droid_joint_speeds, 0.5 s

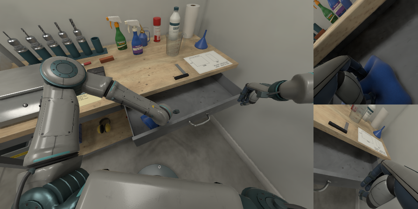R joints 47 107 147 126 71 73 -172, 454 -353 227, 0 -1 -100, 100 2 -1, 5, tips 15 37 122, 21 58 122, 4 58 123, -12 58 119, -28 60 108. L joints 113 20 53 121 -88 -93 162, 453 46 27, 0 0 -100, -88 -48 0, 34, tips 15 -21 122, 21 -71 123, 4 -70 123, -12 -71 120, -28 -70 108. Torso joints 711. Camera 122 7 610, 58 6 -81, 10 -100 0

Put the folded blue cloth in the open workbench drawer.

[0.00, 0.00, 0.00, 0.00, 0.00, 0.00, 0.00, 0.94, 0.000, 0.000, 0.000, 0.000, 0.000, 0.000, 0.000, 0.000, 0.000, 0.000, 0.000, 0.000, 0.000, 0.000, 0.000, 0.00, 0.00, 0.00, 0.00, 0.00, 0.00, 0.00, 0.13, 0.001, 0.044, -0.002, 0.000, -0.046, -0.003, 0.000, -0.053, -0.004, -0.002, -0.030, 0.001, 0.002, -0.028, -0.007, 0.000]
